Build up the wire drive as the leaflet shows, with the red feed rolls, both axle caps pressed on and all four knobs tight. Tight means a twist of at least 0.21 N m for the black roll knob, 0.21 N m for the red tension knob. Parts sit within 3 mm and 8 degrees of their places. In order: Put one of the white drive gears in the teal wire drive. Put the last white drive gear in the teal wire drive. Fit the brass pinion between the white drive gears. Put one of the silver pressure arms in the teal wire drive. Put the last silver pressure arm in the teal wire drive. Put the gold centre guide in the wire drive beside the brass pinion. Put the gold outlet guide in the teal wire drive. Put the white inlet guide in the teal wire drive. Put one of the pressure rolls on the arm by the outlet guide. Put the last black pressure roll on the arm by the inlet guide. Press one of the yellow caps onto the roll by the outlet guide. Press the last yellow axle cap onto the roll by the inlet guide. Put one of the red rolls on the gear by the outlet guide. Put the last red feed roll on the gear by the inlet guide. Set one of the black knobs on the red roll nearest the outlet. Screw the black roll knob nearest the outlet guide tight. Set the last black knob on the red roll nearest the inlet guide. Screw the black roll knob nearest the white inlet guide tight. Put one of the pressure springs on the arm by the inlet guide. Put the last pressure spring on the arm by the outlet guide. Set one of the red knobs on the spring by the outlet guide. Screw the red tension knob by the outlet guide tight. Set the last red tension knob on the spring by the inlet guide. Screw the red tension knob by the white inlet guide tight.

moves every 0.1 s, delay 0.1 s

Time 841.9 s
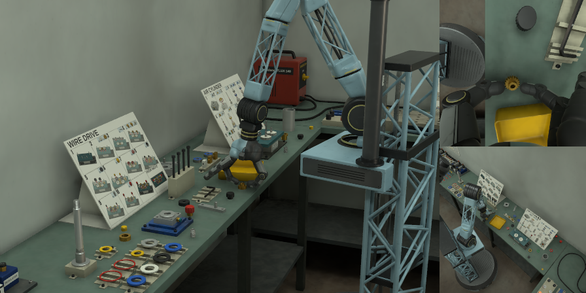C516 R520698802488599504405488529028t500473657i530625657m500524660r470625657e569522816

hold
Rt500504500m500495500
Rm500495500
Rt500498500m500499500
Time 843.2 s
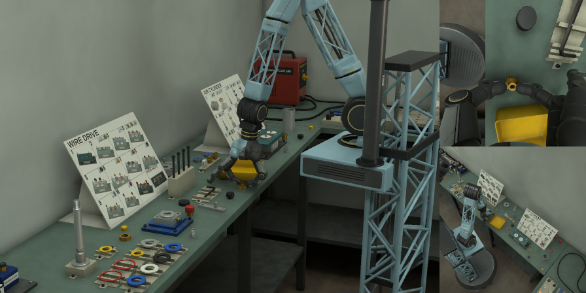C516 R520697802488599504405488529016t500477658i530610668m500516659r470611668e569522816

R500498501i500492505m500489495r500492505
R500493501i500492504r500492504
R500485500t500508497m500489495
R500475500
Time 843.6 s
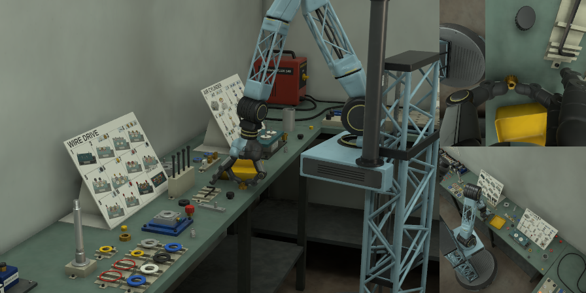C516 R520695802488599504405488529011t500480657i530599675m500514658r470599674e573520818

R500466500i500496501r500496502e537486504
R500459500t500509496m500487494e546483494
R501456503e550484487
R505460516499500499500e548486484
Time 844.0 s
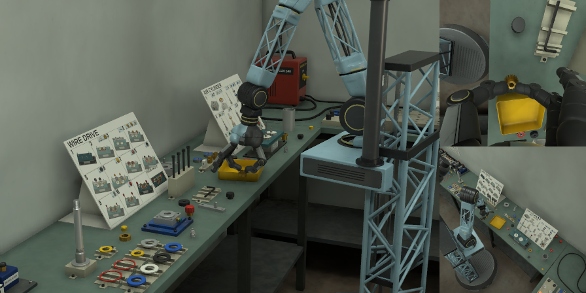C516 R520680802488599504405487529010t500480658i530594676m500514660r470595676e592513816

R508467530499500498500e542490485
R511481544
R514494554499500498500
R516500558499500498500
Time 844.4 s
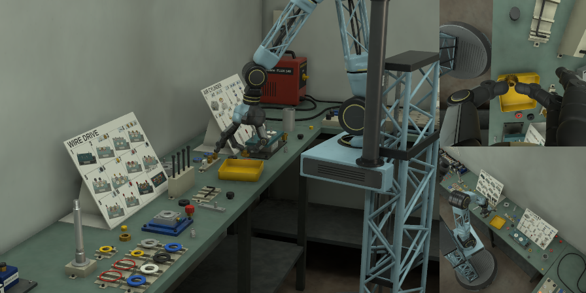C516 R523668814489599503405488529010t500480658i530594676m500514660r470595677e605510812

R516500558500500498500
R517500557501499498500
R517500558501499497500
R516500558
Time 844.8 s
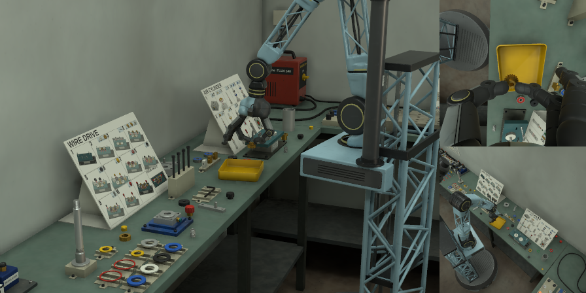C516 R531668842492600501404492527010t500480658i530594676m500514660r470594677e607510818

R516500558501500498500
R517500558500500498500
R516500559500500498500
R516500558501500498500t500508496m500486492
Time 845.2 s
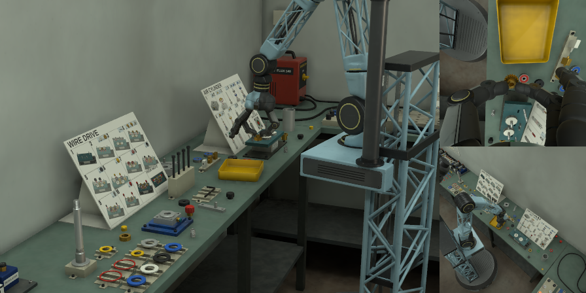C516 R538668868494600500404494527010t500480658i530594676m500514660r470594677e605512827

R516500557501499497500
R516500557
R516500558501500498500
R516501557501500498500
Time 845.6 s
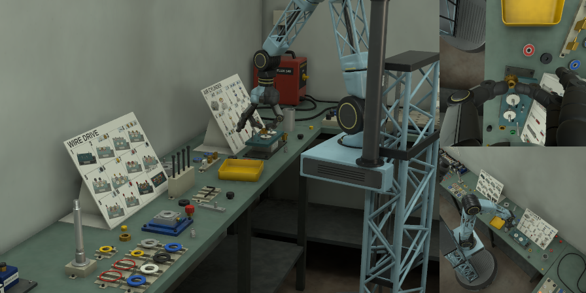C516 R545668893497600500404497526010t500480658i530594676m500513660r470594677e603515839

R515503554500500498500e498511533
R512509544500500498500
R508515532
R504516516
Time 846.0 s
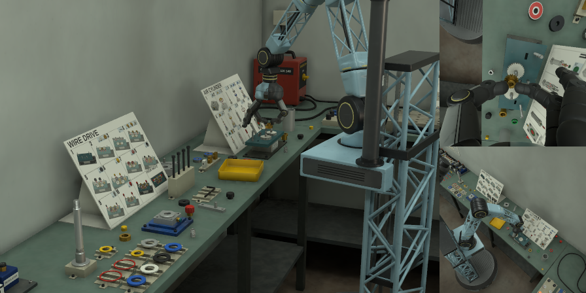C516 R551670913499600499404499526010t500480658i530594676m500513660r470594677e602518850

R501513505
R500507500
hold
hold
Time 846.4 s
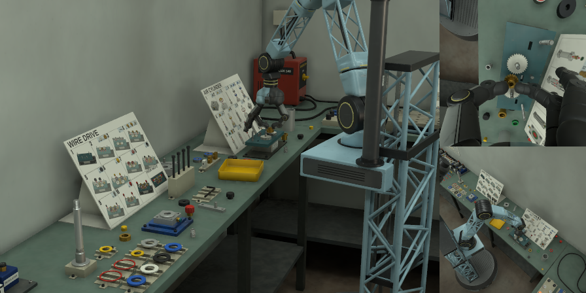C516 R552676917499600500404500526010t500480658i530594676m500513660r470594677e600521856

hold
hold
R500502501500499502500
R500505503500499504500
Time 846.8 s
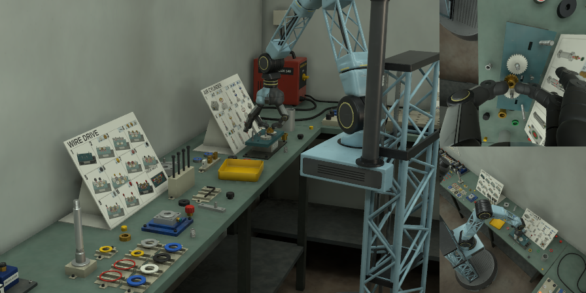C516 R552676917499600500403499526010t500480658i530594676m500513660r470594677e600521855

R501506503
R500505501
R500503499
hold
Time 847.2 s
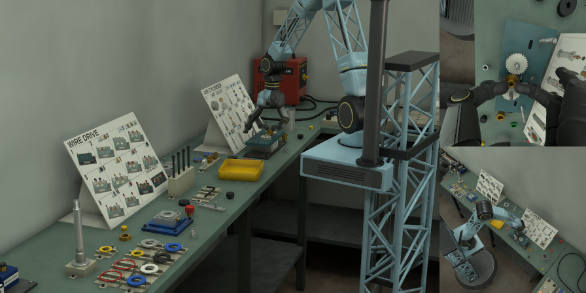C516 R552678918496600500403496525010t500480658i530594676m500513660r470594677e601522858

R500500500
hold
R500500500
R500502500
R500504500
R500505500499500500500
